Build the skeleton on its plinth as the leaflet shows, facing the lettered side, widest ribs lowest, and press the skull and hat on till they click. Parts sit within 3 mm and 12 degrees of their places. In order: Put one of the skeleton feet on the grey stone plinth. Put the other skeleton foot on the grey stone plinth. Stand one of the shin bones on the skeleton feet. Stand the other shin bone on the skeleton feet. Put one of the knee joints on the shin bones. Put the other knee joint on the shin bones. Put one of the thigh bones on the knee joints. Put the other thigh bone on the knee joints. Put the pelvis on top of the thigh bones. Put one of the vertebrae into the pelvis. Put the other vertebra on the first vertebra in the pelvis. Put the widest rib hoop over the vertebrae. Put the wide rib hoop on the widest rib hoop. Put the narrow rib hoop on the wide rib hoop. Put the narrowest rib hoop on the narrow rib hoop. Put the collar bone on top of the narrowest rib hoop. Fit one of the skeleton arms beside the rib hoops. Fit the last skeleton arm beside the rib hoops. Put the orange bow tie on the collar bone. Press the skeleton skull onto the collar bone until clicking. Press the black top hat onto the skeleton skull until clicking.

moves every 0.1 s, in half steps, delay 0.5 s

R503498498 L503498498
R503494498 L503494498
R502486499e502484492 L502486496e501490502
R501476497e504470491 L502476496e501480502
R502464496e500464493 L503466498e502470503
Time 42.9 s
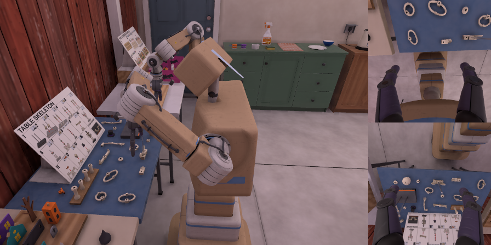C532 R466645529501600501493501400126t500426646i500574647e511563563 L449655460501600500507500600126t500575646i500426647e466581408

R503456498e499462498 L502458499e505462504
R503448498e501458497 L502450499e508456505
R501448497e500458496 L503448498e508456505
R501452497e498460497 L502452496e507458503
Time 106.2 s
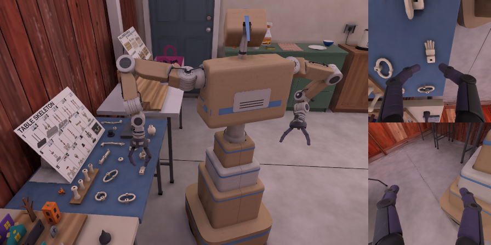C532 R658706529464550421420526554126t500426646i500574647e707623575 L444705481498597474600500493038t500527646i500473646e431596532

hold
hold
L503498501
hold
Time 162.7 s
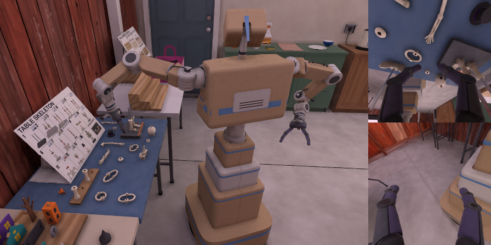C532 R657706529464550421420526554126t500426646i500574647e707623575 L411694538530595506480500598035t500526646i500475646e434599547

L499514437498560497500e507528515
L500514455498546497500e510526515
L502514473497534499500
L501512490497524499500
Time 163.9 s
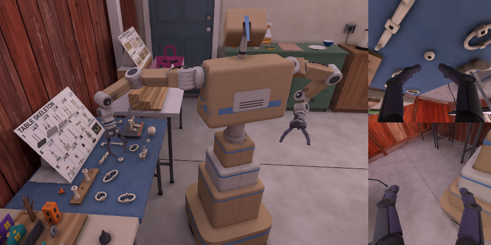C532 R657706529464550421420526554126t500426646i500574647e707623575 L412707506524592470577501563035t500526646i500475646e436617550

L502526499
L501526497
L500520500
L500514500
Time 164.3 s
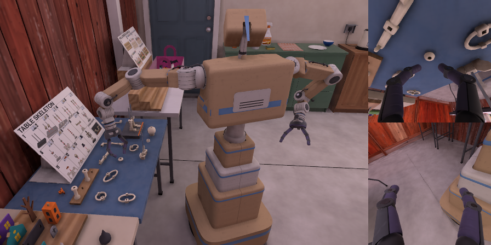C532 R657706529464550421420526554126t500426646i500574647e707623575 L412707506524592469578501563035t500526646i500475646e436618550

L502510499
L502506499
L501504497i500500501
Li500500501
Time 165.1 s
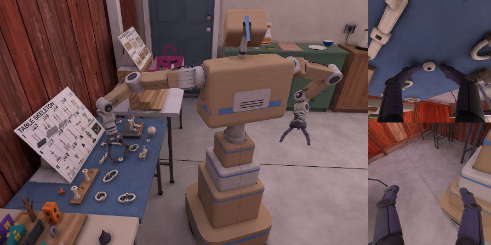C532 R658706529464550421420526554126t500426646i500574647e707623575 L412715506524592470578501563040t500529645i500472646e436622548

Lt500488497i500514496
L498502497t500489498i500512497
hold
L499502498t500489498i500512497
Lt500489497i500514495
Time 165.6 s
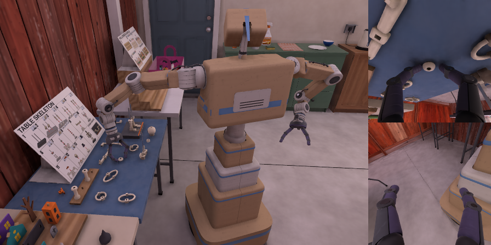C532 R658706529464550421420526554126t500426646i500574647e707623575 L412716506524592470578500563031t500526645i500478645e436623547

hold
Lt500488497i500515495
hold
hold
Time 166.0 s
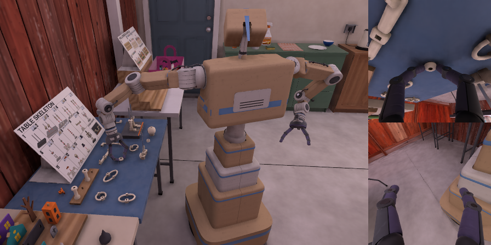C532 R658706529464550421420526554126t500426646i500574647e707623575 L412716506524592470578500563021t500520645i500483645e436623547

L499488498
L499468503501502502500
L503444520501508502500t500491497i500513495
L504426537500516500500t500495499i500507498
L505416553500530500500t500494498i500509497
L505418565501540502500t500492497i500511496e547448584
L506418574504546502500t500490496i500513495e558440582
L508416577506550501500t500489496i500515494e563442574
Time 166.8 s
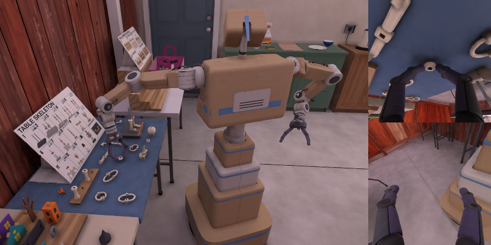C532 R657706529464550421420526554126t500426646i500574647e707623575 L411711507523593470579500562020t500520645i500483645e437619552

L509420579504552500500i500516494e566444565
L509424582504554500500t500488496i500518494e570442555
L513430581502554499500
L514430586499556498500
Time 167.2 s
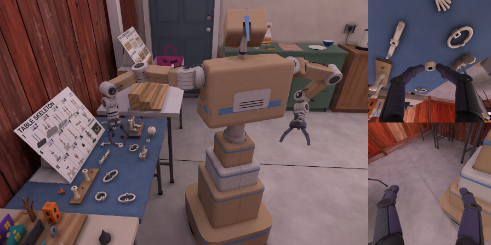C532 R657706529464550421420526554126t500426646i500574647e707623575 L412696518515593467589501545021t500520646i500482645e444611565

L512438587496556498500e576460535
L511444590496556500500e576462528
L509452593494554501500e571478524
L505462598492552503500t500489496i500515494e561492518
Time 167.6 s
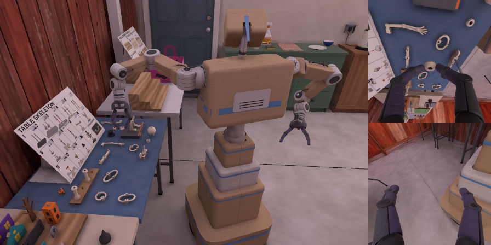C532 R658706529464550421420526554126t500426646i500574647e707623575 L413679535501595468600502507020t500520645i500483645e458599579

L502478598495550503500t500493498i500509497e549502514
L500494587498544501500t500495499i500507498e535506511
L500508568500530500500
L499516548503514501500t500494498
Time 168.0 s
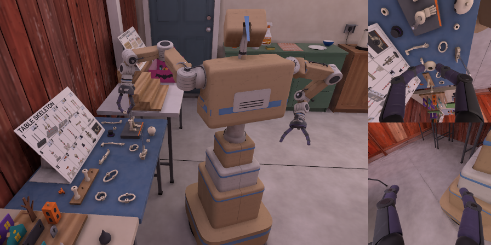C532 R658706529464550421420526554126t500426646i500574647e707623575 L416664557485594468592501460020t500520646i500483646e480590589

L498520527503506501500
L499520510
L500514500
L499508498
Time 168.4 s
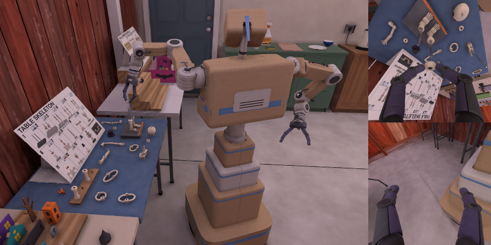C532 R658706530464550421420526554126t500426646i500574647e707623575 L416660576474592471574500433021t500521646i500483646e487590591

hold
hold
hold
hold
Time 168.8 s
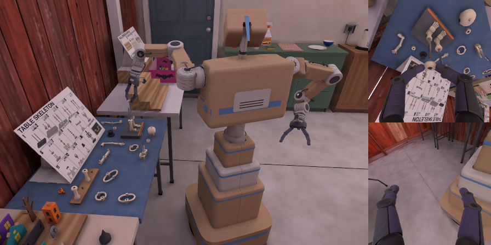C532 R658706529464550421420526554126t500426646i500574647e707623575 L416665583471592474569501427021t500520646i500482646e488593592

hold
L498500497
L497500495
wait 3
L499500498498500501500
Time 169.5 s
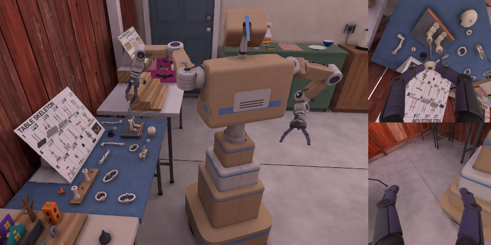C532 R658706529464550421420526554126t500426646i500574647e707623575 L416666583471592474569501428021t500520646i500482646e488594592

L499502498
L501504497
L501504497
L499504498
L499504498
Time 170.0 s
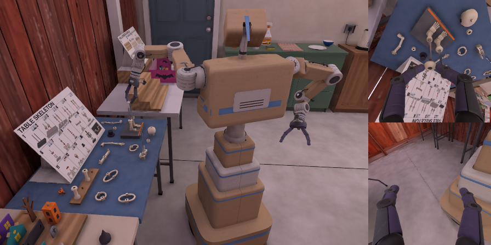C532 R658706529464550421420526554126t500426646i500574647e707623575 L416666583471592474569501428021t500520646i500482646e487594592

L499504498
L501504497
L501506497
L499506498
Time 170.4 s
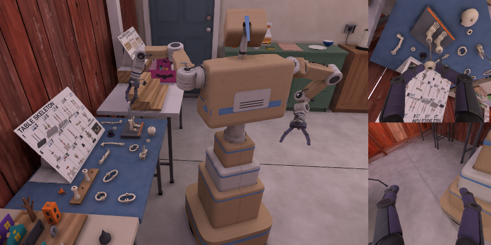C532 R658706529464550421420526554126t500426646i500574647e707623575 L416667583471592473569501428021t500520646i500482646e488595593

L499506498
L499504498
L499502498
hold
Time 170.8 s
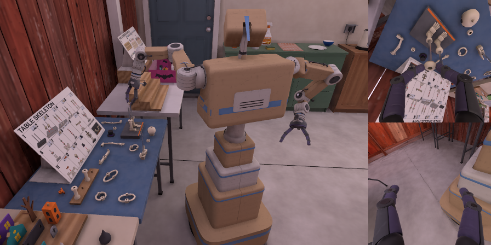C532 R658706529464550421420526554126t500426646i500574647e707623575 L416668583471592473569501428021t500520646i500482646e488596593

hold
hold
L500512496
L500528496
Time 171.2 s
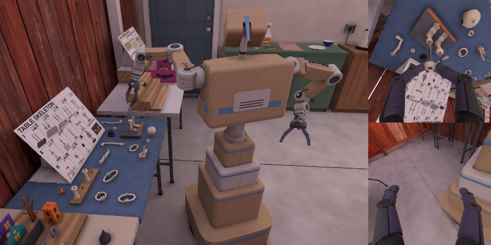C532 R658706529464550421420526554126t500426646i500574647e707623575 L416670583471592473569501428021t500520646i500482646e488596593

L499542498501500502500
L499550498
L501554497
L501554497
L499546498e493522500
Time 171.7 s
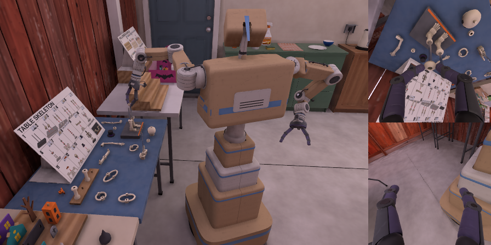C532 R658706529464550421420526554126t500426646i500574647e707623575 L416671583471592473569501428021t500520646i500482646e488597593

L498534497
L499524498i500509496
L499518498i500508497
L501512497t500495499
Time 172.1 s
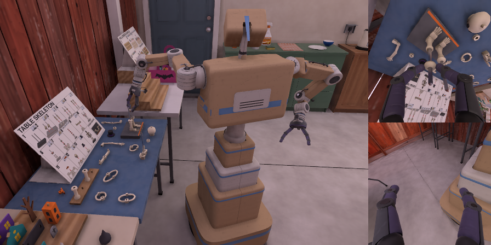C532 R658706530464550421420526554126t500426646i500574647e707623575 L416682583470592474569501428021t500520646i500482646e487604593

L501508497
hold
Lt500494498i500509497
Lt500492497i500511496
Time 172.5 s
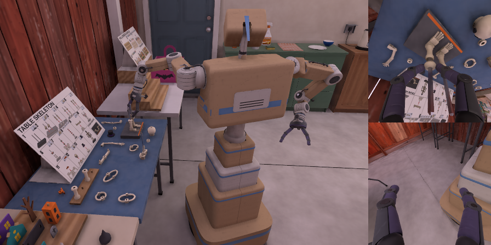C532 R658706529464550421420526554126t500426646i500574647e707623575 L416690583470592474569501428021t500520646i500482646e486609593

Lt500491497i500513495
Lt500493498i500510496
Lt500498499i500503499
Lt500501500i500499500
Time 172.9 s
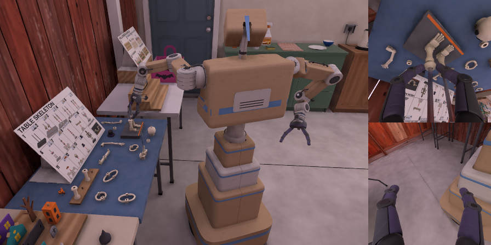C532 R658706529464550421420526554126t500426646i500574647e707623575 L416692583470592474569502428021t500520646i500482646e486610593

Lt500504500i500497500
Lt500505500i500495500
hold
Li500496500
Li500497501
L499496498
L506486506
L516474514
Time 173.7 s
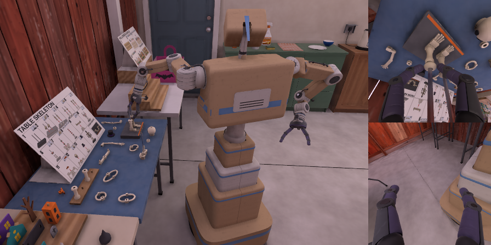C532 R658706530464550421420526554126t500426646i500574647e707623575 L416693583470592474569502427029t500525646i500479646e486610593

L526454519
L530434521502500499500
L518414514502500496500
L504400502504500495500
L489402490e488434489
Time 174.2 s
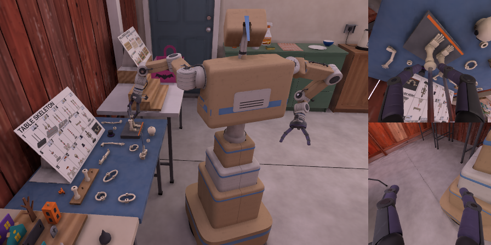C532 R658706529464550421420526554126t500426646i500574647e707623575 L416692584470592474569502427034t500526646i500475647e487610593

L483412485e482442486
L479430485497498499500e484460489
L479452485497498502500e485474491
L482470483497500502500
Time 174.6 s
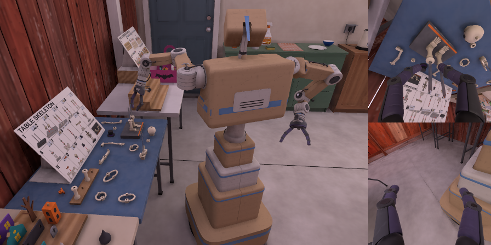C532 R658706530464550421420526554126t500426646i500574647e707623575 L422678588471592475569502427034t500526646i500475647e493601594

L488484484497500502500
L492494486
L495502492
L499502494
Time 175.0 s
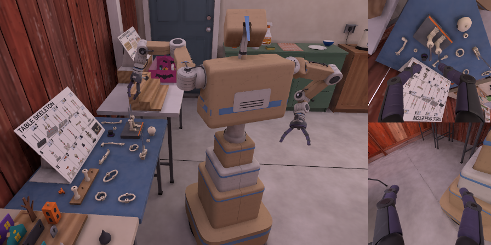C532 R658706529464550421420526554126t500426646i500574647e707623575 L419659586472593476569502427034t500526646i500475647e490589592

L500500496
hold
hold
B503500505
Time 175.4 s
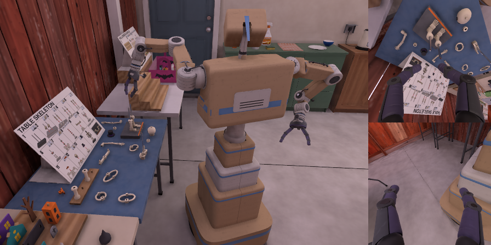C532 R658706529464550421420526554126t500426646i500574647e707623575 L416655584470592474569502428034t500526646i500475647e489587591

B510502519
B520505536
B529507549
B533509558
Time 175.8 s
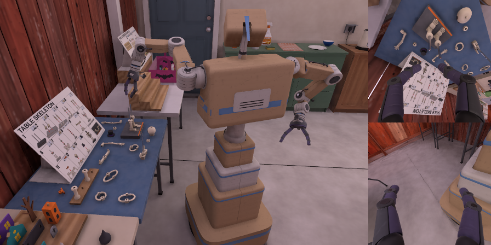C532 R658706529464550421420526554126t500426646i500574647e707623575 L416655583470592474569502428034t500526646i500475647e489587591

B532509557
B528507550
B521505536
B511503519
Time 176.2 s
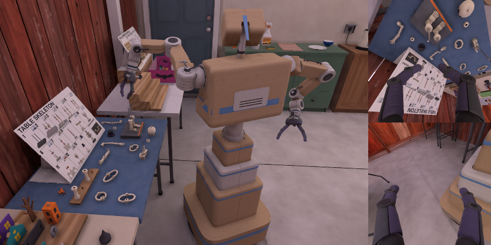C532 R655706541470550419416526547126t500426646i500574647e703623587 L410655576472592471575502433034t500526646i500475647e483587590

hold
hold
hold
hold
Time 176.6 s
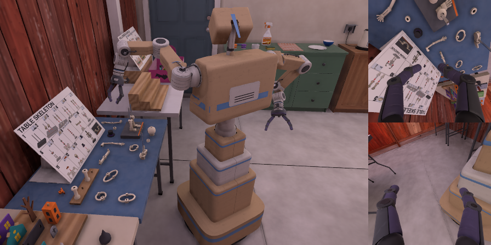C532 R645706566483550415409526533126t500426646i500574647e685623619 L397656562477592467584501446034t500526646i500475647e468587587

hold
hold
hold
L504496495t500503500i500497500
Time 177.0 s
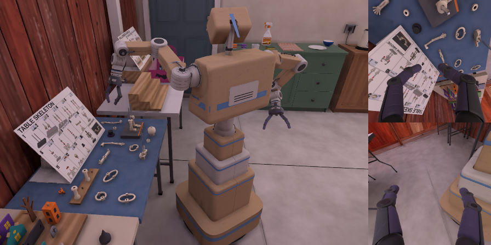C532 R644706568485550415409526531126t500426646i500574647e680623625 L397655559478592467585502448034t500526646i500475647e465587586

L505496490498500501500
L496506463497500502500t500502500
L482518433495498503500
L474526413493498504500
L472530407492498505500
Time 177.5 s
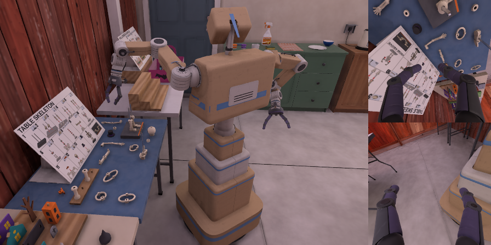C532 R644706569485550415409526532126t500426646i500574647e680623625 L397655559478592467585502448034t500526646i500475647e465587586

L469532401488498507500
L469532401486498508500
L468532404486498508500
L470532403488496507500e458542474
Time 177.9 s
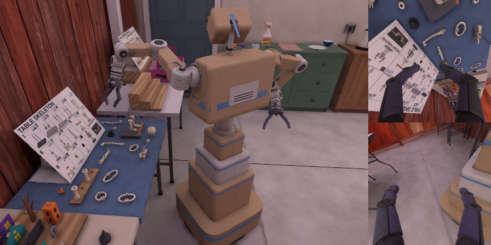C532 R644706569485550415409526532126t500426646i500574647e680623625 L395657552477591465586502448040t500529646i500472647e464590586

L470532403492496505500e454534465
L473532404495498503500e453532459
L474532405498498501500e449528449
L475530403500498500500e446520440
